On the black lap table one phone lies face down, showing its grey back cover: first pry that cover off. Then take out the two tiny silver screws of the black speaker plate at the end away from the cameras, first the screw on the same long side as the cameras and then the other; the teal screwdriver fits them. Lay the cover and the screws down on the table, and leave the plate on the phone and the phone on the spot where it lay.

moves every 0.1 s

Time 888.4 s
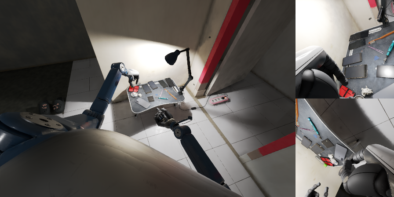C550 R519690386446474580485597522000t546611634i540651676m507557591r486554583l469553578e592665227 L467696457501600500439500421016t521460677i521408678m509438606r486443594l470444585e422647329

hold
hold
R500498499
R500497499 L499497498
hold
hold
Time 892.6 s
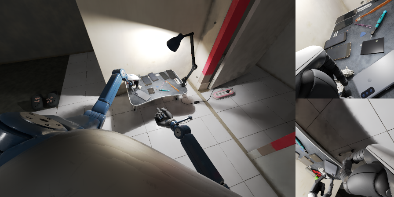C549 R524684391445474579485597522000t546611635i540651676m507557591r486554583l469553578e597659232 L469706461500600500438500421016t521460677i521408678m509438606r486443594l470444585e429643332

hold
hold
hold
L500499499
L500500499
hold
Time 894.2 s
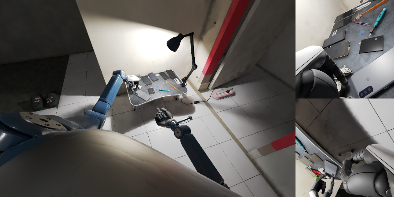C549 R524684391445474579485597522000t546611635i540651676m507557591r486554583l469553578e597659232 L469708461500600500438500421016t521460677i521408678m509438606r486443594l470444585e430643332

L501500500
L500501499
L500500499
L500500499
L500500500
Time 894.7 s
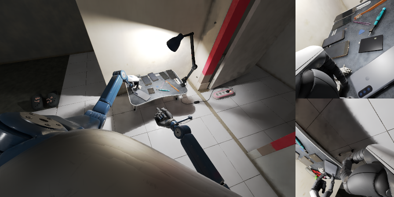C549 R524684391445474579485597522000t546611635i540651676m507557591r486554583l469553578e597659232 L469710461500600500438500421016t521460677i521408678m509438606r486443594l470444585e430643332

L500501500
hold
L500498499
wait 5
L502497498
L504496496
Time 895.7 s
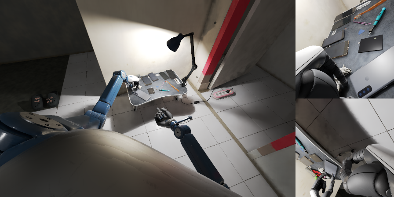C549 R524684391445474579485597522000t546611635i540651676m507557591r486554583l469553578e597659232 L470709460500600500438500421016t521460677i521408678m509438606r486443594l470444585e430643332

L509497494501502500500
L514498493501505500500
L515499494500507500500
L513499495500507500500
L512499495500506500500
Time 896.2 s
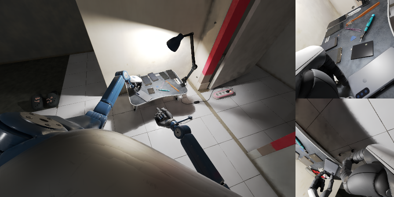C549 R524684391445474579485597522000t546611635i540651676m507557591r486554583l469553578e597659232 L476709458500600501431500428016t521460677i521408678m509438606r486443594l470444585e431644332

L512499494500506500500i500499501
L513499494499506500500
L513499494499506499500
L512499494500506499500
L511499493500506500500
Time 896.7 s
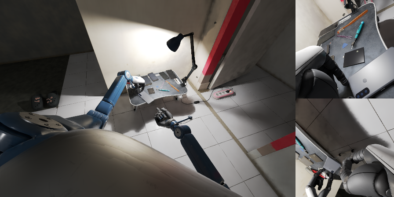C549 R524684391445474579485597522000t546611635i540651676m507557591r486554583l469553578e597659232 L483709455500600501423500436016t521460677i522407678m509438606r486443594l470444585e432643333

L512499493500506500500
L512499493500506500500
L511499493500507500500i499499500
L510499493499506500500
L506499495499504500500
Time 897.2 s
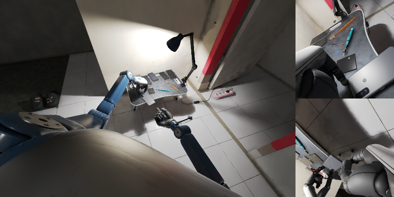C549 R524684391445474579485597522000t546611635i540651676m507557591r486554583l469553578e597659232 L489709452500600500417500445016t521460677i521407678m509438606r486443594l470444585e434643333

hold
Li500499500
Li500499499
R500499500
R498501504 L499498501
R495503509 L498496503t500502500i500497500
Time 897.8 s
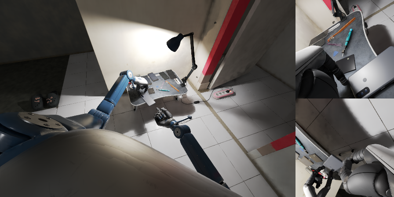C549 R523685392445474579485596522000t546611635i540651676m507557591r486554583l469553578e597659233 L489709452500600500416500446016t521460677i522407677m509438606r486443594l470444585e434643334

R494504511 L498487503t500506500i499493501
R494505511499499500500 L500479500t500509500i499491501
R494505511 L505479493t500510499i500491500
R495504511 L509486485500499500500t500510500i500490500
R496504507 L512493481t500510500i500490500
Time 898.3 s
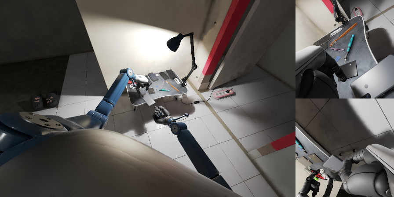C549 R520688398444474579485597521000t546611635i540651676m507557591r486554583l469553578e595658240 L491701448500600501417500445037t521474677i521392678m509438606r486443594l470444585e432643332

R497501505 L513498480t501511500i500490500
L514500479499499500500t501511500i500490500
L514500478t500511500i500490500
L514500479t500509500i500492500e505510485
L514500479500500500500t500505500i500495500
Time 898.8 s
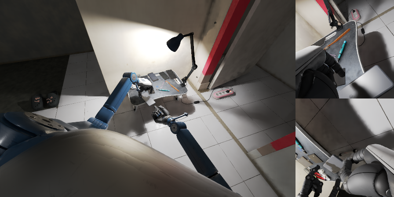C550 R515687396446474580486597521000t546611635i540651676m507557591r486554583l469553578e585656237 L495701435500600500416500446061t521491677i521377678m509438606r486443594l470444585e425648323

L513500479500499500500
L513500479
L514500480
L514499480499499500500
L513499480
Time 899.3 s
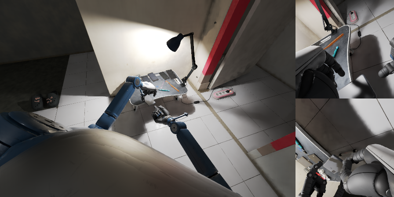C550 R515687397446474580486597521000t546611635i540651676m507557591r486554583l469553578e585656237 L502701424500600500417500444063t521492677i521376678m509438606r486443594l470444585e426652315

L513500480
L511500484500500500500
L507499489
hold
L501498499
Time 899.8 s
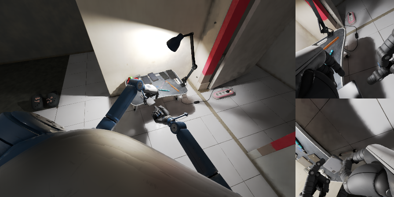C549 R515687397446474580486597521000t546611635i540651676m507557591r486554583l469553578e585656237 L506701419500600500417500444063t521492677i521376678m509438606r486443594l470444585e427654310

hold
hold
R498499503 L500504499500499500500
R497500507501499500500 L501510498
R496500508 L502513498
R496500507500499500500e503494513 L502512499
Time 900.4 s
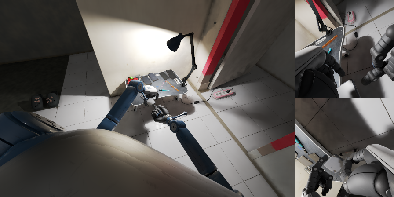C549 R514687399446474580485596522000t546611634i540651676m507557591r486554583l469553578e585655240 L507705418500600500417500444063t521492677i521376678m509438606r486443594l470444585e428655310

R496499508e502494514 L501512498500499500500
R497499508 L501510498
L501506499
R499498501
hold
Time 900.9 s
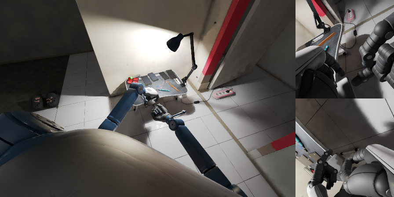C549 R516689405443474578485596521000t546611634i540651676m507557591r486554583l469553578e594655249 L511712420500600499420500440063t521492677i521376678m509438606r486443594l470444585e436657309

hold
Lt500498500i500501500
Lt500494500i500504500
hold
Lt500496500i500504500
Lt500496500i500504500
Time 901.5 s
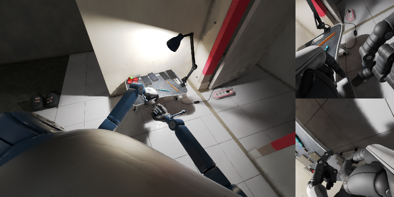C549 R516689405443474578485597521000t546611635i540651676m507557591r486554583l469553578e594655249 L511711420500600500420500440055t522486677i521380678m509438606r486443594l470444585e435657309

Lt500496500i500504500
Lt500496500i500504500
Lt500496500i500505500
Lt500496500i500505500
Lt500496500i500500499
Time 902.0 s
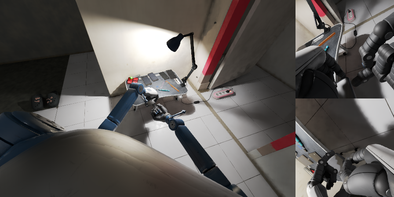C549 R516689405443474578485597521000t546611635i540651676m507557591r486554583l469553578e594655249 L511711420500600500420500440047t522481677i521386678m509438606r486443594l470444585e435657309

Lt500487499i501513499m500500498r500500498l501500498
Lt502473496i503528496m500501495r500500496l501500496
Lt503461491i504541491r500500496
Li504539491m500500495r500500496l501499496
Lt503459490i504541490m501500495r500500496l501499496
Lm501500496r500500496
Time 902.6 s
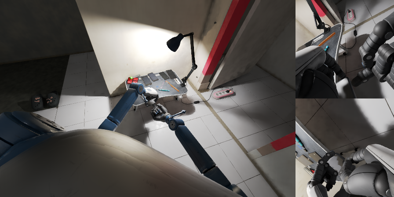C549 R516689405443474578485597521000t546611635i540651676m507557591r486554583l469553578e594655249 L511711420500600500420500440043t522478677i521387678m509439598r486443588l470443579e435657309

Lm500500496r500499496l500499497
Lm500500496r500499496l500499497
Lm500500496r500499496l500499497
Lm500499496r499499496l500499497
L500497499
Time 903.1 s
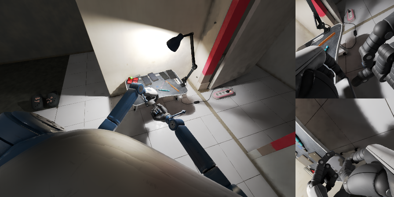C549 R516689405443474578485597521000t546611635i540651676m507557591r486554583l469553578e594655249 L511711420500600500420500441043t522478677i521387678m509439591r486442582l470442574e435657309

L500495499m500498498r499498498l500499498
L500493500
L500494500e504501500
Li505542490m500499499r500498499
R500499499 L501497499
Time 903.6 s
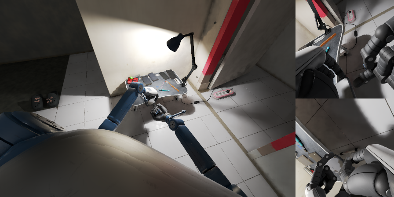C549 R512687402445474579485597522000t546611635i540651676m507557591r486554583l469553578e585654244 L507708418500600500418500443044t522478677i521388678m509436589r486440580l469441572e429656308

hold
hold
hold
hold
R499498501
R498498502
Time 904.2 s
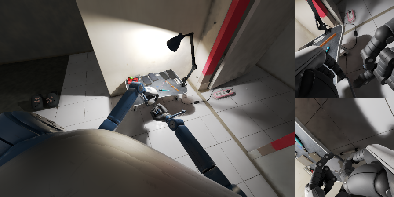C549 R512687402445474579485597522000t546611635i540651676m507557591r486554583l469553578e585654244 L507708418500600500418500443045t522478677i521388678m509436589r486439579l469441572e429656308

R497498503
R498499503
R498498503
R498499502
R497499502 Lt501460490
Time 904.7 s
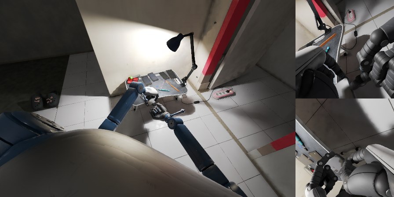C550 R511687404445474579485597522000t546611634i540651676m507557591r486554583l469553578e583653246 L507708418500600500418500443045t522478677i521388678m509436589r486439579l469441572e429656308

R497499502
R497498503i500505497
R497498503i501506496
R500498499i501507495 L500498499
Lt506460491
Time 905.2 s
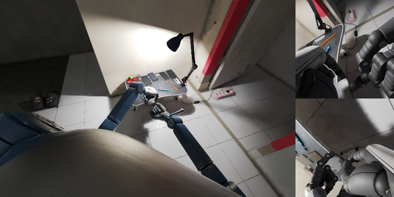C550 R510688405445475580486597521000t546611634i541654674m507557591r486554583l469553578e582654247 L507708418500600500418500443045t519478676i521388678m509436589r486439579l469441572e429656308

Ri501505495 L501498499
Ri500501498
Ri500499500
Ri500499501
Ri500501500
R499497501i500500501
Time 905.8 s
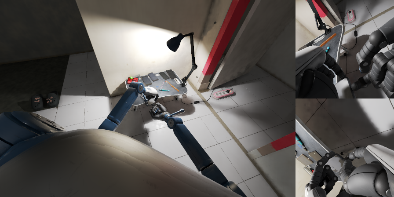C550 R510688405445474580486597522000t546611635i541657671m507557591r486554583l469553578e582653247 L507708418500600500418500443045t520478676i521388678m509436589r486439579l469441572e429656309

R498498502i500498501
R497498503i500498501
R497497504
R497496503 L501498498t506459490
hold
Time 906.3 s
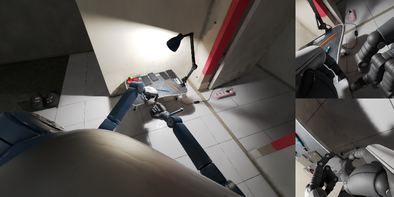C550 R510688406445476580486597520000t546611635i540655672m507557591r486554583l469553578e581653247 L507708418500600500418500443045t519478676i520388678m509436589r486439579l469441572e429655309

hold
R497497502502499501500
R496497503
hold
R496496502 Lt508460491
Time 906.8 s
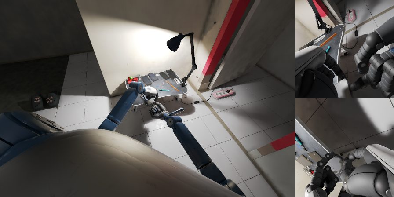C550 R509688407445476580486597520000t546611634i541656672m507557591r486554583l469553578e581653248 L507708418500600500418500443045t520478676i521388678m509436589r486439579l469441572e429655309

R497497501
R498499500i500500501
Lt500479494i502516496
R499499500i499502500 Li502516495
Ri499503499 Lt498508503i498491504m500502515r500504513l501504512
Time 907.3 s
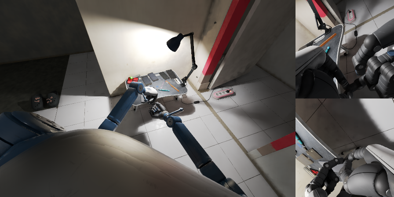C550 R509688407445474579486597521000t546611634i541656673m507557591r486554583l469553578e581653249 L507708418500600500418500443000t523445672i524423672m509436589r486439580l469441572e429656308

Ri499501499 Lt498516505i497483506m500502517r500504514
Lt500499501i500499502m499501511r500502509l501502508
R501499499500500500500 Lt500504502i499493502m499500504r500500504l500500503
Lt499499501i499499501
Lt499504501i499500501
